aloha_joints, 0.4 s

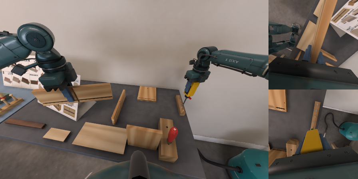R joints 102 42 -109 68 -78 84 8, 572 -317 199, 0 0 -100, 27 -96 0, 42. L joints 96 61 -74 117 103 -107 -22, 381 259 296, 0 0 -100, 98 17 0, 15. Torso joints 434. Base. Head 2 39. Camera 115 3 553, 78 3 -63, 4 -100 0
[1.672, 1.069, -1.293, 2.048, 1.789, -1.871, -0.377, 0.13, 1.783, 0.725, -1.896, 1.181, -1.356, 1.465, 0.141, 0.38, 0.434, 0.000, 0.000, 0.000, 0.036, 0.677]

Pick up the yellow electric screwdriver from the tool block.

[1.672, 1.070, -1.292, 2.049, 1.791, -1.871, -0.377, 0.00, 1.791, 0.727, -1.893, 1.183, -1.354, 1.474, 0.142, 0.29, 0.434, 0.000, 0.000, 0.000, 0.036, 0.677]
